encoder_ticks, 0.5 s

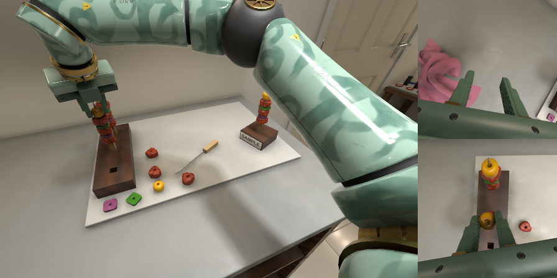R joints 129 13 -106 70 -111 90 32, 670 -68 181, 43 -1 -90, -2 -100 0, 25. L joints 109 50 -58 92 127 -136 -88, 598 325 250, 43 3 -90, 8 -100 1, 44. Torso joints 217. Base. Head -37 39. Camera 189 -52 402, 62 -47 -62, -61 -80 0
3515,2195,844,2849,782,3069,2408,25,3288,2615,1385,3098,3493,497,1051,44,217,0,0,2048,1624,2487

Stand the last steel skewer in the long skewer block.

3517,2200,847,2851,791,3072,2389,44,3288,2615,1384,3098,3493,497,1052,44,217,0,0,2048,1624,2487
